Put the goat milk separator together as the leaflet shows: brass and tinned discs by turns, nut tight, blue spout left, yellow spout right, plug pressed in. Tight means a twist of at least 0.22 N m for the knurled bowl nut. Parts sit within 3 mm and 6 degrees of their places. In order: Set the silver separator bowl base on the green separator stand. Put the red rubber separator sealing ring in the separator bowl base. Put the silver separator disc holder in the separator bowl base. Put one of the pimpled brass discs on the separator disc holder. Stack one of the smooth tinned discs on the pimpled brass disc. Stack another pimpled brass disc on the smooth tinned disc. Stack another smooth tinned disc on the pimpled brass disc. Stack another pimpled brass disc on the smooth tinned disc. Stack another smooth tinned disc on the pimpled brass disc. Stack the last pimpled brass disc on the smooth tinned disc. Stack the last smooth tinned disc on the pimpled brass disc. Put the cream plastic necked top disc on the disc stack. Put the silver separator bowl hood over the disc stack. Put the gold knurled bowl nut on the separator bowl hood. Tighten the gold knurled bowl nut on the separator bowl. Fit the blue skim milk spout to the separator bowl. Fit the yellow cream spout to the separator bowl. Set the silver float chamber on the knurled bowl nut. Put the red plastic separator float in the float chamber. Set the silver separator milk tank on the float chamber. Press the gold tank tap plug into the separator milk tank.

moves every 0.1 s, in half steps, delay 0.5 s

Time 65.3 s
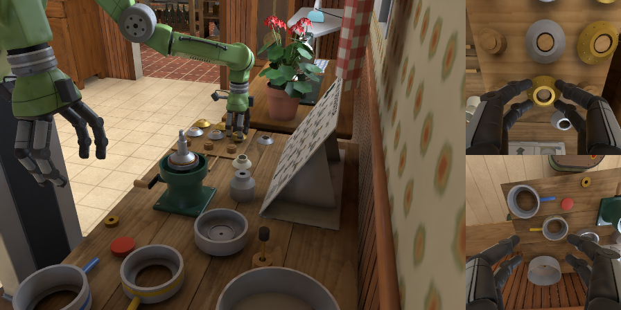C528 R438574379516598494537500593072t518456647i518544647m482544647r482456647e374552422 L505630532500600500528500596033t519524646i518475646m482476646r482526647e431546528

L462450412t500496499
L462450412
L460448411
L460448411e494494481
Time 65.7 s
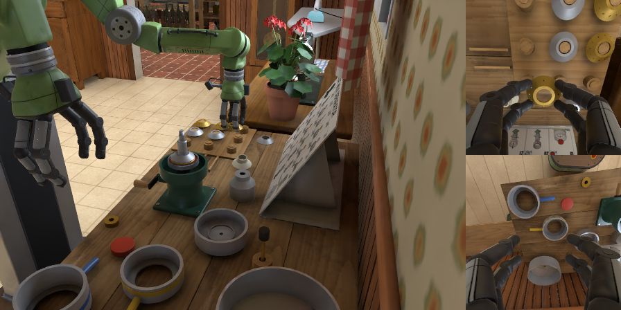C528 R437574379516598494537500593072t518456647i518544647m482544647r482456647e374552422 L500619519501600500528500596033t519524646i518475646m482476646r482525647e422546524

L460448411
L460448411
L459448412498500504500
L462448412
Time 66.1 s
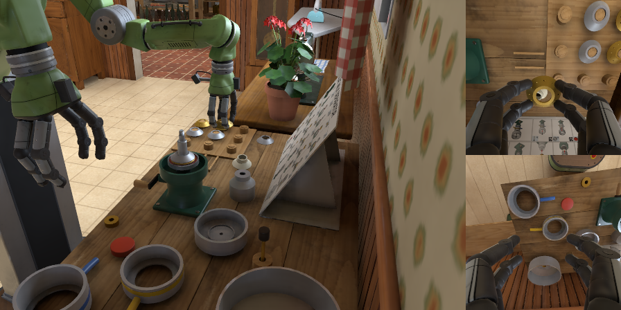C528 R437574379516598494537500593072t518456647i518544647m482544647r482456647e374552422 L492608501501600500528500596033t519524646i518475646m482476646r482525646e416545520

L462448412
L460448411
L460450414
L464466421
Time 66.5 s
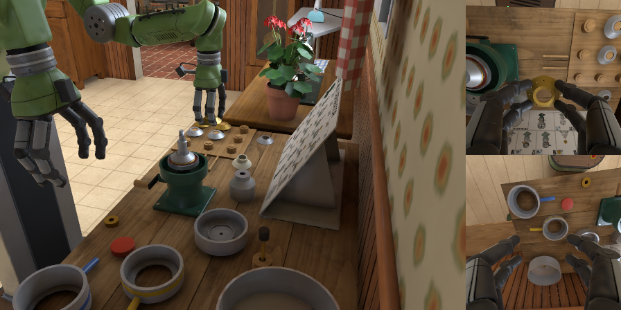C528 R437574379516598494537500593072t518456647i518544647m482544647r482456647e374552422 L484597482501600500528500596033t519524646i518475646m482476646r482525646e415542516

L468488431
L480512458t500497499i500507498m500505499r500493498
L492524486i500508498m500506499r500492498
L499520501t500496499r500491498
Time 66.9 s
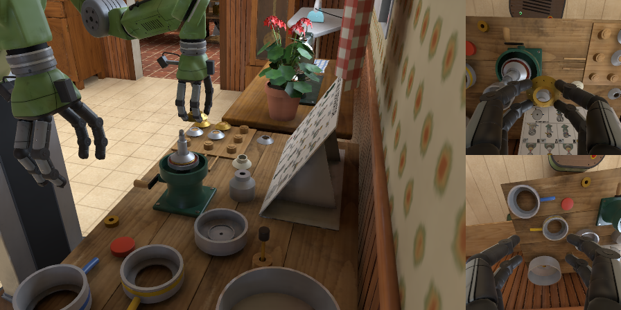C528 R437574379516598494537500593072t518456647i518544647m482544647r482456647e374552422 L475585461500600500528500596033t519524646i518475646m482476646r482525646e417537509

Lt499498500i500505499m500503500r500494499
hold
hold
Li500506498m500504499r500494498
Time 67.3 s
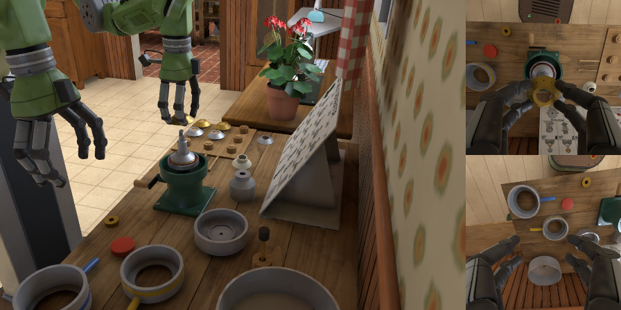C528 R437574378516598494537500593072t518456647i518544647m482544647r482456647e374552422 L471585451499600500528500596033t519524646i518475646m482476646r482525646e418536505

hold
hold
L498498504
hold
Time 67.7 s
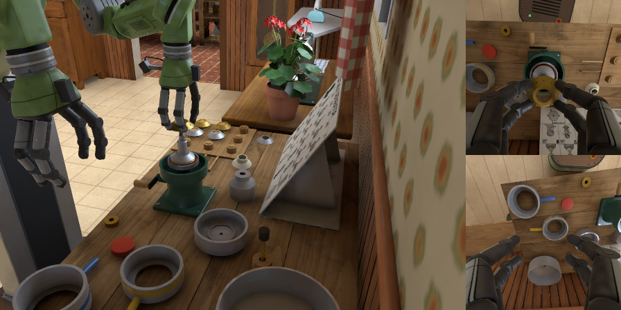C528 R437574379516598494537500593072t518456647i518544647m482544647r482456647e374552422 L471587451499600500528501596034t518524646i518475647m482475646r482525647e418536505

hold
L499500501
hold
L499510501
L499528501
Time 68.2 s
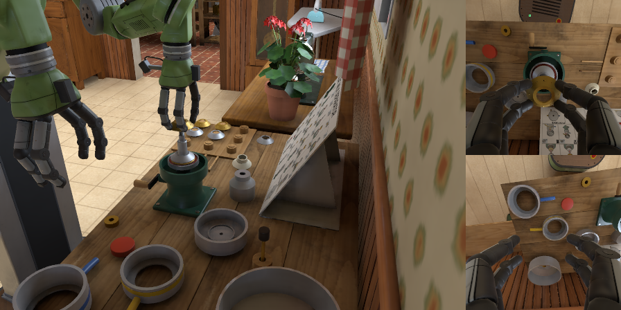C528 R437574378516598494537500593072t518456647i518544647m482544647r482456647e374552422 L471587451499600500528501596034t518524646i518475646m482476646r482526647e417536506

L499546501501500501500
L499556501
L499560501501500499500t500497499i500507498m500504499r500492498
L499556501501500499500t500496499i500508498m500505499
L497544503m500506499r500491498
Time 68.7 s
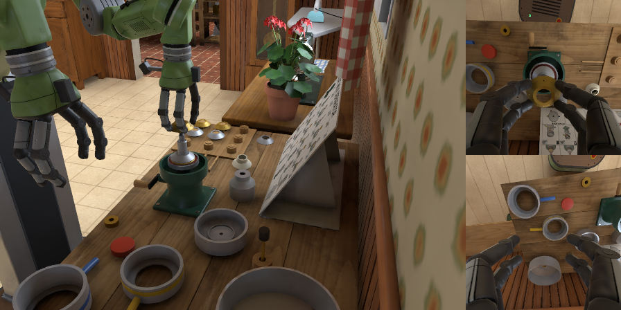C528 R437574379516598494537500593072t518456647i518544647m482544647r482456647e374552422 L471591451499600500528501596034t518524646i518475646m482476646r482526647e417537506

L499528501
L499516501r500491497
hold
hold
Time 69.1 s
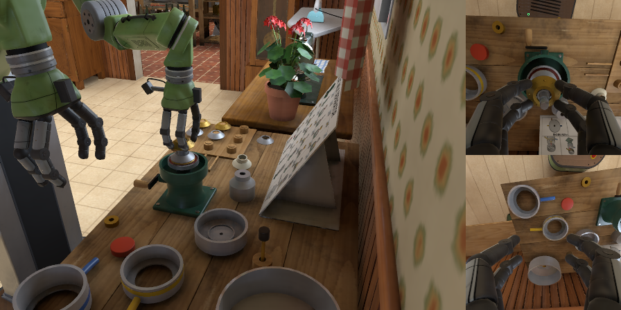C528 R437574378516598494537500593072t518456647i518544647m482544647r482456647e374552422 L471602451498600501528499596033t519524646i518475646m482476646r482525647e418540505

L499498501500500500500
hold
hold
Lt500498500i500504499m500503500r500495499
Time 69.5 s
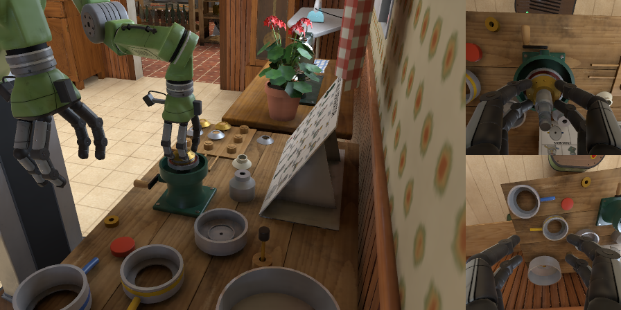C528 R437574379516598494537500593072t518456647i518544647m482544647r482456647e374552422 L471607451498600501528499596033t519524646i518475647m482476646r482525647e418541505

L499498501500498500500t500501500i500501500m500501500r500500501
Li500499500m500499500r500501500
L499492501500500500500t500502500i500498500m500498500r500502500
L499472501t500502500i500497500m500497500r500502499
L499448501t500504500i500496500m500496500r500504500e501496499
L498422504t500507500i500493500m500493500r500507500
L498408507m500493500
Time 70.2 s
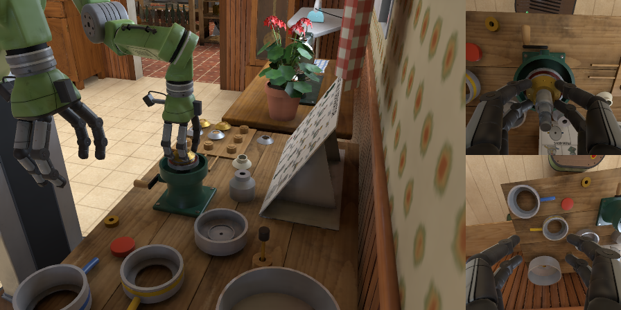C528 R437574378516598494537500593072t518456647i518544647m482544647r482456647e374552422 L471607451498600502527499596034t519525646i518475647m482476646r482526647e418541505

L502404520t500504500m500495500
L506418541t500502500
L512460571
L516506592
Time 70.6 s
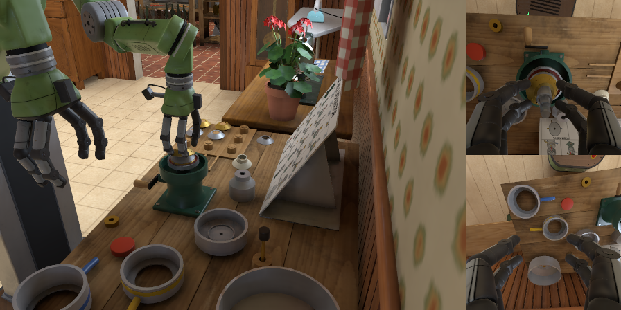C528 R437574378516598494537500593072t518456647i518544647m482544647r482456647e374552422 L471599451498600501528499596041t519528646i518471647m482472646r482529647e418540505

L518538601500500500500
L518552601
L515556598
L515556595
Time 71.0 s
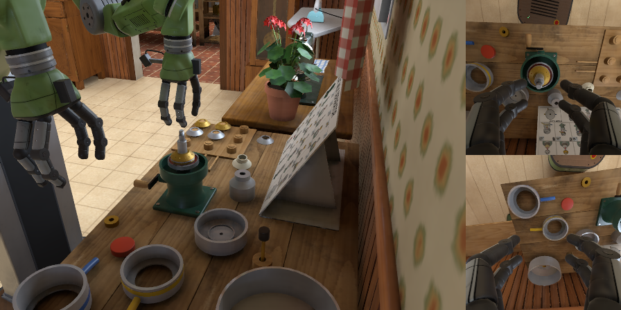C528 R437574378516598494537500593072t518456647i518544647m482544647r482456647e374552422 L472581459499600501528499596051t519533646i518466647m482466646r482534647e417535509

L515556595
L517556597
L515556598500500497500
L517556597
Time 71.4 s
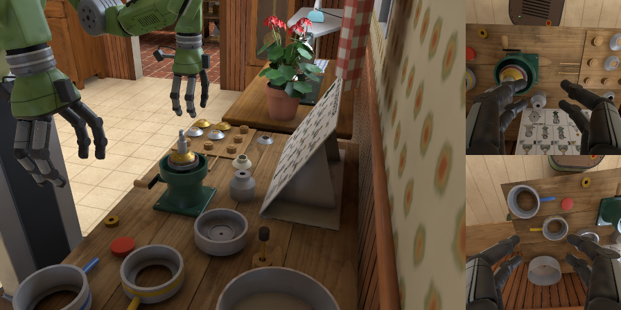C528 R437574379516598494537500593072t518456647i518544647m482544647r482456647e374552422 L476589477498600500528500596051t519534646i518466647m482466646r482534647e411541518

L517556597
L517556597
L515556595
L515554595
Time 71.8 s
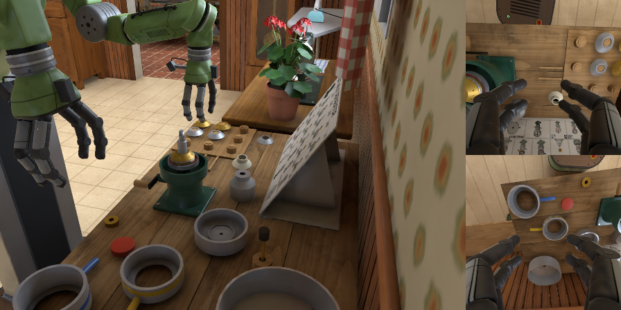C528 R437574379516598494537500593072t518456647i518544647m482544647r482456647e374552422 L480603500498600500528501596051t519534646i518466647m482466646r482534647e407545523

L517552594
L514550585500500497500
L509544560
L505536531
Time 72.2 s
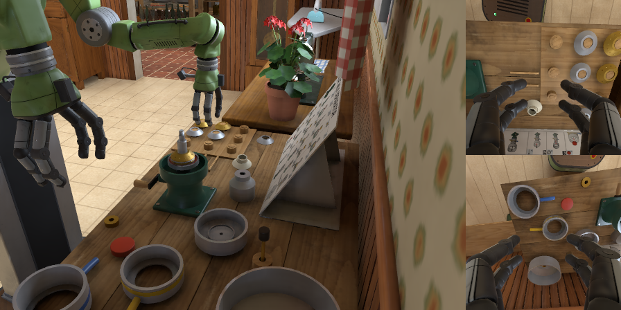C528 R437574379516598494537500593072t518456647i518544647m482544647r482456647e374552422 L483614518499600500528501596051t519534646i518466647m482466646r482534647e407548525

L501520510503500497500
L499506501
hold
hold
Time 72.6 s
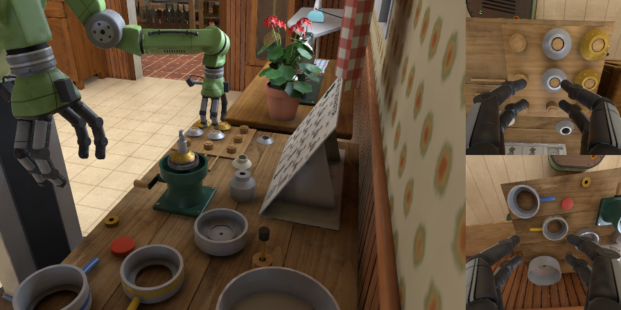C528 R438574379516598494537500593072t518456647i518544647m482544647r482456647e374552422 L486626538499600499528502596051t519534646i518466647m482466646r482534647e412550528

hold
hold
L499516501
L499532501
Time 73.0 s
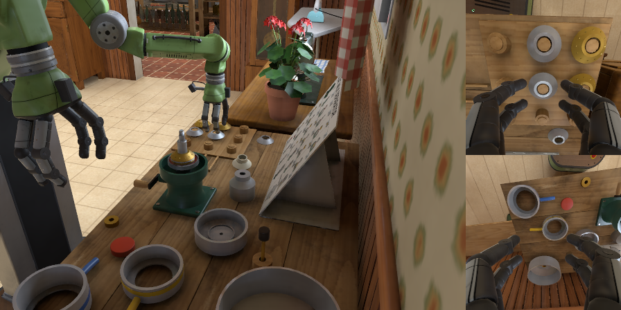C528 R437574379516598494537500593072t518456647i518544647m482544647r482456647e374552422 L487629539500600500528500596051t519534646i518466647m482466646r482534647e412550528

L499534499
L499526499
L497514500
hold
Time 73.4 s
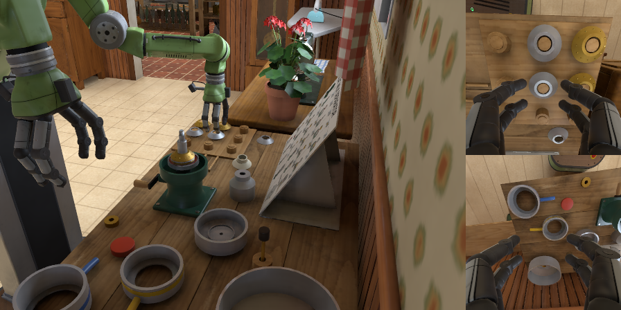C528 R437574379516598494537500593072t518456647i518544647m482544647r482456647e374552422 L487630539500600500528500596051t519534646i518466647m482466646r482534647e412550528

hold
hold
Lt500498500i500503500m500503500r500497500
Lt500492500i500509500m500508500r500491500
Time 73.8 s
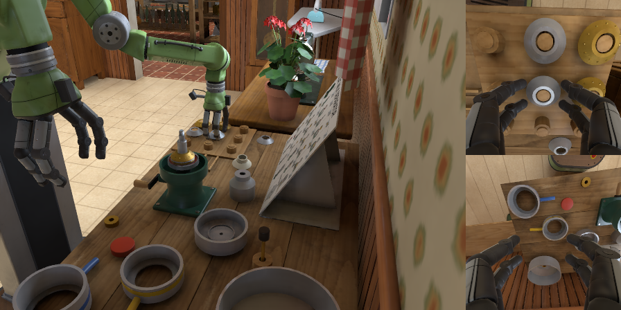C528 R438574379516598494537500593072t518456647i518544647m482544647r482456647e374552422 L487636539500600500528500596051t519534646i518466647m482466646r482534647e414551528

Lt500489500i500512500m500512500r500488500
Lt500498501i500502500m500502500r500498500
Lt500499499i500505498m500505498r500495498
Lt500498499i500507498m500506498r500493498
L499500501t500494498i500510497m500509498r500490497
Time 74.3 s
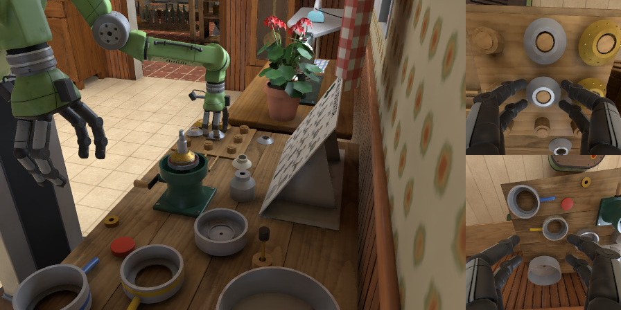C528 R437574379516598494537500593072t518456647i518544647m482544647r482456647e374552422 L487636539500600500528500596049t519533646i518467647m482467646r482533647e414551528

L499496501i500507499m500507499r500492499
L500488500i500507499
L499468496
L496448490
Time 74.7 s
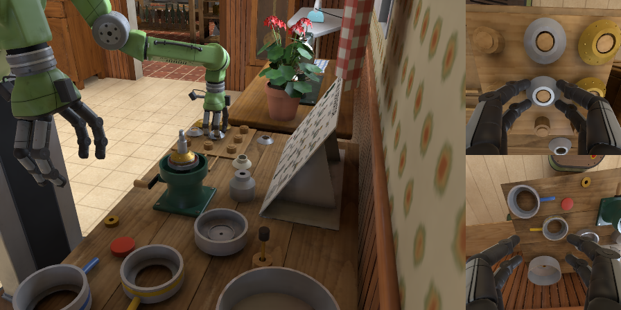C528 R437574379516598494537500593072t518456647i518544647m482544647r482456647e374552422 L487636539500600500528500596036t519526646i518475646m482474646r482526646e414551528

L490438463i500507498
L485436434r500491498
L481440416
L482446407e483500488
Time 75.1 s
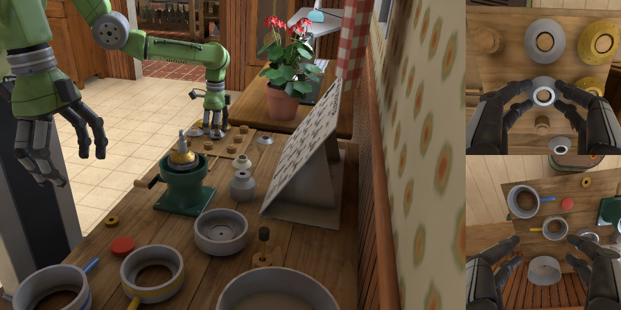C528 R438574379516598494537500593072t518456647i518544647m482544647r482456647e374552422 L487633538500600500528500596033t519524645i518476646m482476646r482526647e413550528

L482450405
L482450405
L480450406
L480448406
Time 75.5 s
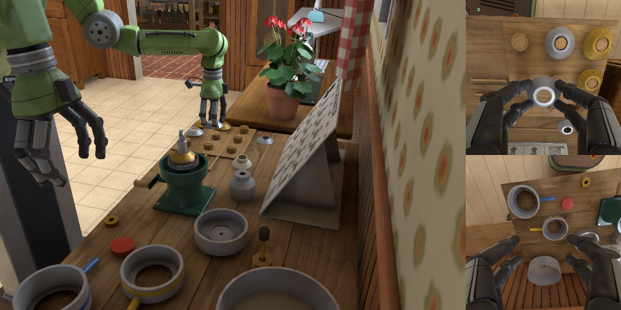C528 R437574379516598494537500593072t518456647i518544647m482544647r482456647e374552422 L484620527501600501528499596033t519524645i518476646m482476646r482526647e407549526

L480448406
L480448406
L480448406
L482448405
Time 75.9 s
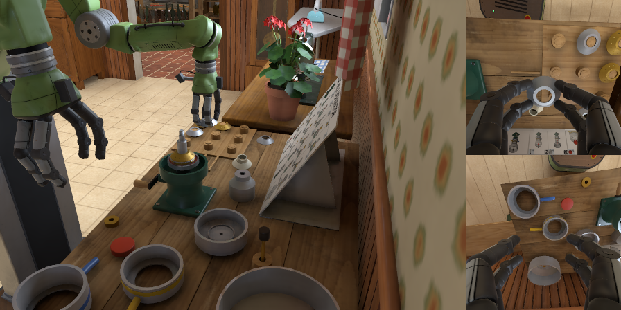C528 R438574379516598494537500593072t518456647i518544647m482544647r482456647e374552422 L480608504501600501528499596033t519524645i518476646m482476646r482526647e405548524

L482448405
L480448406
L480448406
L480450406
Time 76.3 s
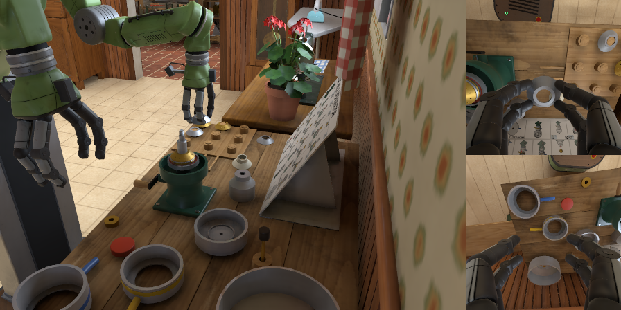C528 R437574379516598494537500593072t518456647i518544647m482544647r482456647e374552422 L477598487501600501528499596033t519524645i518476646m482476646r482526647e408545520

L483466415
L484488427
L490510457
L495524486e503516492
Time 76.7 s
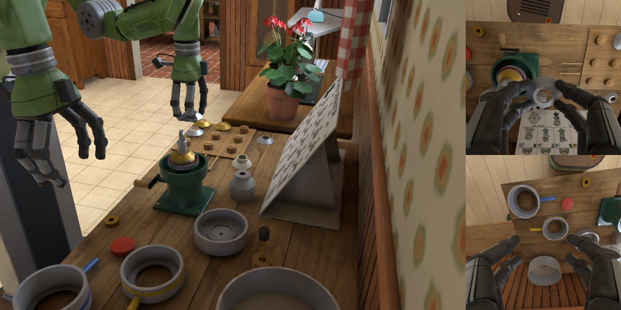C528 R437574379516598494537500593072t518456647i518544647m482544647r482456647e374552422 L473588467500600501528499596033t519524645i518476646m482476646r482526647e413539513

L499522501
hold
hold
hold
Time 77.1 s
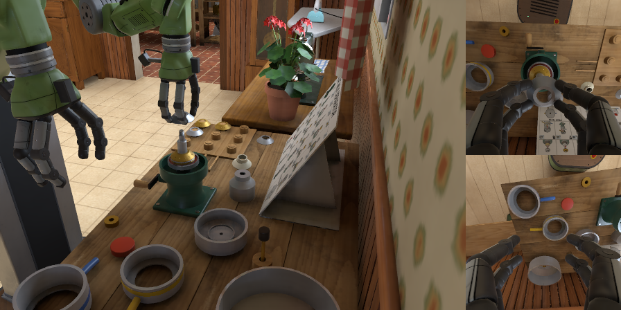C528 R437574378516598494537500593072t518456647i518544647m482544647r482456647e374552422 L471584451500600501528499596033t519524645i518476646m482476646r482526647e417536505

L499518501
L499538501
L499552501501500501500
L499556501
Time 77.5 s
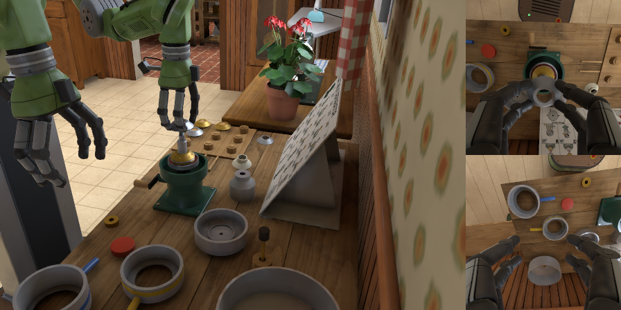C528 R437574379516598494537500593072t518456647i518544647m482544647r482456647e374552422 L471587451500600500528500596033t519524645i518476646m482476646r482526647e417538505

L497554503
L499546501
L499534501
L499520501
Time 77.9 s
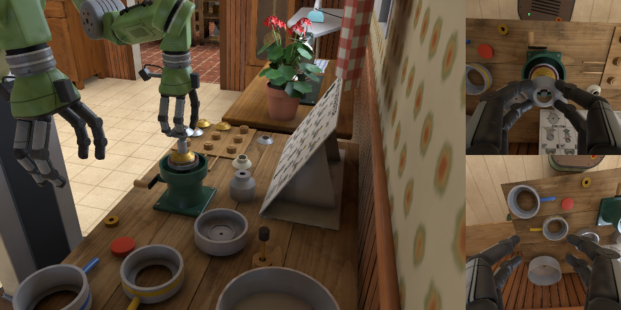C528 R437574378516598494537500593072t518456647i518544647m482544647r482456647e374552422 L471594451499600501528500596033t519524645i518476646m482476646r482526647e417540505

L497508503500500500500
hold
L499500501
hold
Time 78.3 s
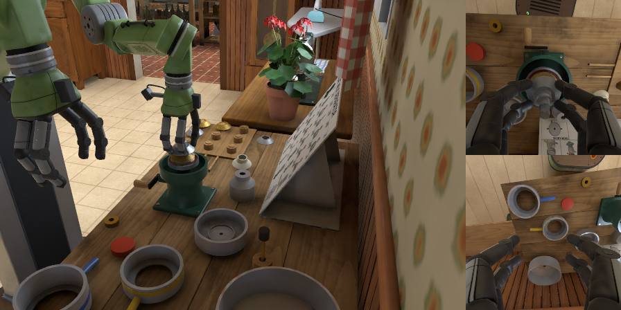C528 R437574379516598494537500593072t518456647i518544647m482544647r482456647e374552422 L471605451499600501528499596033t519524645i518476646m482476646r482526647e417542505

Lt499498500i500505499m500504499r500493498
Lt500499500i500502500m500501500r500498500
L499496501t500501500i500499500m500499500r500501500
Lt500502500i500499500m500499500r500502500
L499492501t500503500i500498500m500498500r500502500
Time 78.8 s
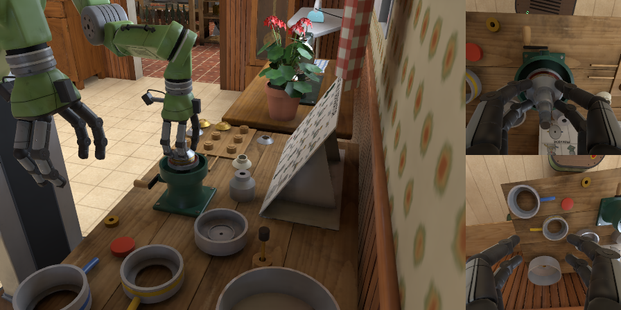C528 R437574379516598494537500593072t518456647i518544647m482544647r482456647e374552422 L470606451499600501528499596033t519524645i518476646m482476646r482526647e417543505

L499474501t500503500i500497500m500497500r500503500
L498448504t500506500i500493500m500493500r500506500
L501426516500498500500t500506501i500493500m500493501r500506500
L505414531500496500500
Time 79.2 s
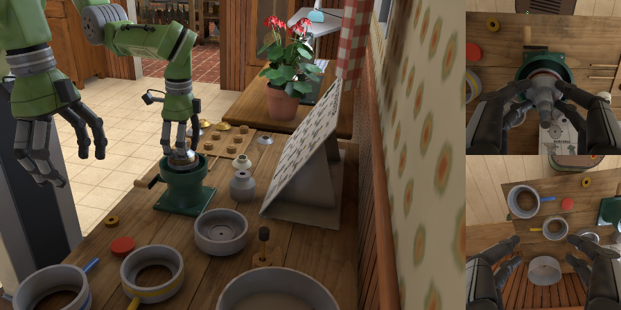C528 R437574379516598494537500593072t518456647i518544647m482544647r482456647e374552422 L470606451499600501528499596035t519525646i518475647m482475646r482527647e417543505

L511428558500490500500t500503501i500497500m500497500
L516454584501486501500
L519484602501482501500
L523504610501480501500
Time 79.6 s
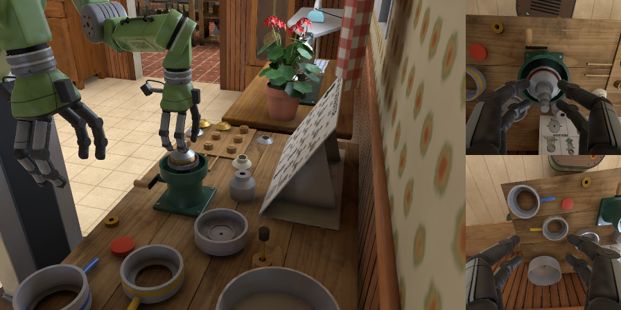C528 R437574378516598494537500593072t518456647i518544647m482544647r482456647e374552422 L471594453499600501527500596048t519532646i518468647m482468647r482533647e417540506

L522514611503480500500e482518536
L522518608501482499500
L522524608501482499500
L519528608501480499500
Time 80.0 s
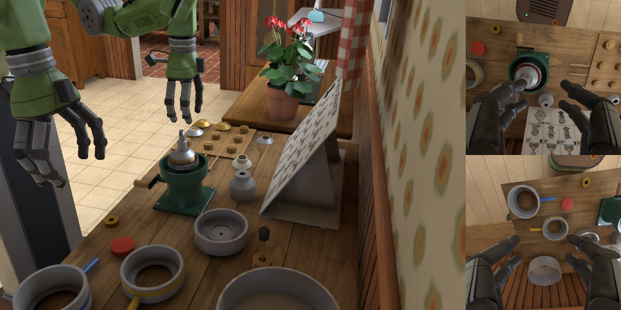C528 R437574379516598494537500593072t518456647i518544647m482544647r482456647e374552422 L474585467499600500518500598051t519534647i518466647m482467646r482534647e414538513

L518532607501480499500
L519534605501482499500
L521540604501482499500
L521544601501482499500
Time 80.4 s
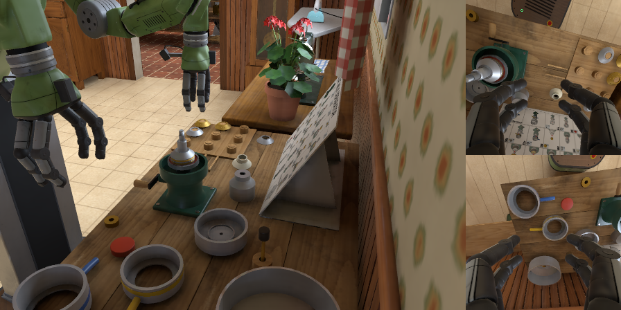C528 R437574379516598494537500593072t518456647i518544647m482544647r482456647e374552422 L479589490499600500504500600052t519534647i518466647m482466646r482534647e410541520

L520548600501482499500
L520548600501484499500
L518552598501484499500
L517554597503482497500
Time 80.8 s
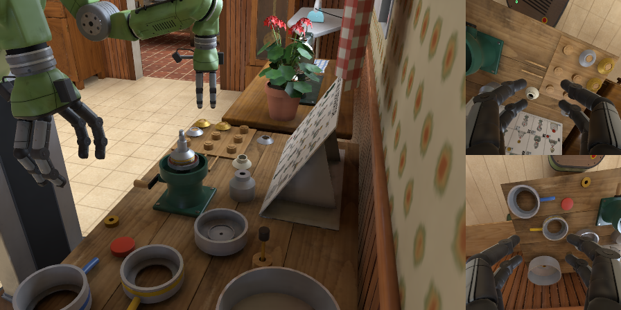C528 R437574379516598494537500593072t518456647i518544647m482544647r482456647e374552422 L483597513499600499491500600052t519534647i518466647m482466646r482534647e408544524

L517554597503482497500
L517554594501484499500
L516560581501486499500
L512564563503488497500
